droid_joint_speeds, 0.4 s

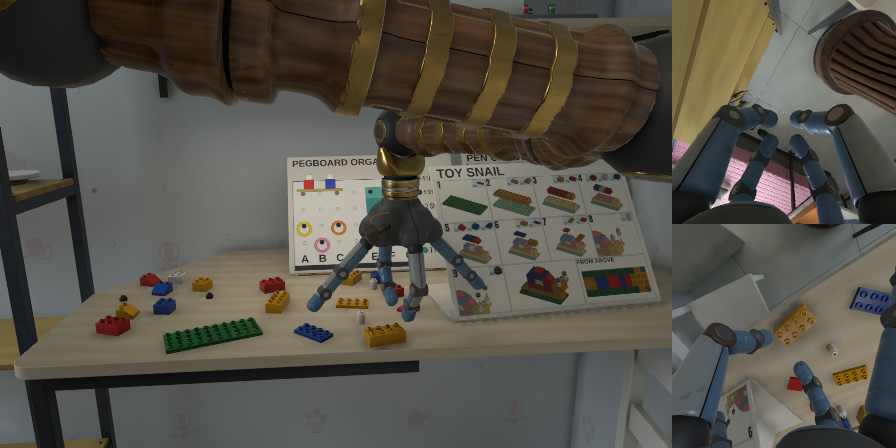R joints 83 79 -98 118 77 -88 11, 534 -460 62, 0 0 -100, 90 43 0, 47, tips 0 -34 179, 146 0 158, 0 33 179, -146 0 158. L joints 95 91 -70 140 -74 102 -44, 386 427 295, 0 0 -100, 0 -100 0, 30, tips 0 25 178, 25 0 178, 0 -25 178, -25 0 178. Torso joints 381. Camera -227 -487 374, 96 17 -23, 17 -99 -2

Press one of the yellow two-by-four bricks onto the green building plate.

[0.01, 0.00, -0.07, 0.13, -0.04, 0.02, 0.13, 0.76, 0.000, 0.000, 0.000, 0.000, 0.000, 0.000, 0.000, 0.000, 0.000, 0.000, 0.000, 0.000, 0.00, 0.00, 0.01, 0.00, 0.01, 0.00, 0.00, 0.85, 0.000, 0.000, 0.000, 0.000, 0.000, 0.000, 0.000, 0.000, 0.000, 0.000, 0.000, 0.000, -0.003]
